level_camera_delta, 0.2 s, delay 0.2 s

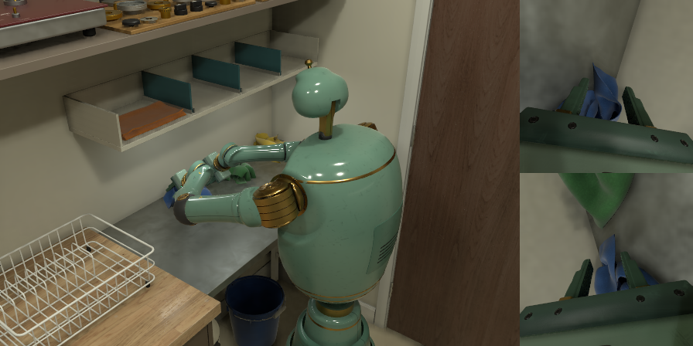R -230 1006 1819, -57 70 43, 55 72 -42, 45. L -331 1002 1668, -57 70 44, -55 -72 42, 54. Base. Camera 1919, 0 48 88, 100 1 0

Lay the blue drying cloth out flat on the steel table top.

R500503500500500500500 L500503500499500500500 B500500500
